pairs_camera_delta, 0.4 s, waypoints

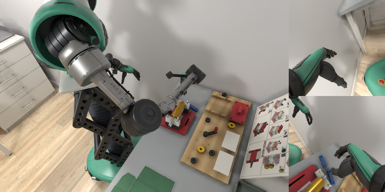R 204 -38 943, 4 66 75, 8 -75 66, 42, tips 14 18 124, 23 76 126, 7 75 126, -10 41 66, -21 39 60. L -96 -107 1272, 9 68 72, -97 24 -10, 96, tips 15 12 123, 21 -106 124, 4 -106 125, -13 -107 122, -28 -104 102. Base. Camera 1579, -9 -69 -72

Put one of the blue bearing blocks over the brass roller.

R: position x=-9 y=+14 z=+41 rotation rx=-3.9 ry=-21.8 rz=-26.5 thumb thumb_x=+0 thumb_y=+0 thumb_z=+0 index index_x=+0 index_y=-1 index_z=+0 middle middle_x=+0 middle_y=-1 middle_z=+0 ring ring_x=+0 ring_y=+0 ring_z=+0 little little_x=+0 little_y=+0 little_z=+0 | L: position x=+0 y=+0 z=+0 | base forward=+0 left=+0 turn_left=+0.0
